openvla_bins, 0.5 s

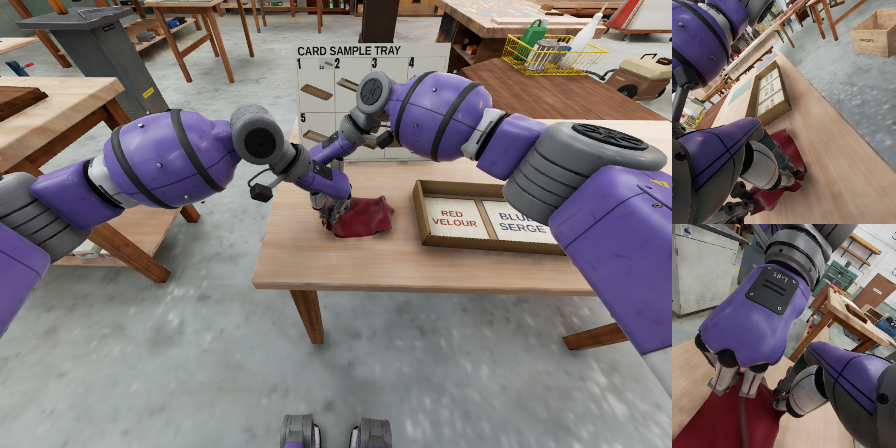R -24 -78 530, 0 67 74, -100 4 -3, 0, tips 16 38 125, 22 51 126, 5 51 126, -13 47 122. L -11 -16 481, -1 56 83, -99 9 -8, 0, tips 15 -38 125, 22 -49 125, 8 -51 127, -13 -48 122. Base. Camera 1274, 0 -62 -79

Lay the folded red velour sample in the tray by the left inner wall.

127 105 103 131 131 132 0 128 128 128 128 128 128 128 128 128 128 128 128 124 104 104 132 132 132 0 128 128 128 128 128 128 128 128 128 128 128 128 128 128 128
